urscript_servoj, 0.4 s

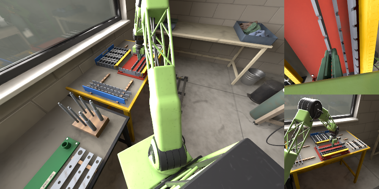R joints 17 39 96 0 45 32, 853 -243 59, 0 0 -100, -76 -65 0, 5. Torso joints 559. Base. Camera 9 159 627, 58 -30 -76, -46 -89 0
servoj([0.2968, 0.6839, 1.6764, -0.0027, 0.7800, 0.5660])
rq_move(243)
set_torso([0.559])
set_base([0.000, 0.000, 0.0000])

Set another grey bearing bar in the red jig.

servoj([0.2968, 0.7024, 1.6883, -0.0021, 0.7496, 0.5650])
rq_move(255)
set_base([0.000, 0.000, 0.0001])
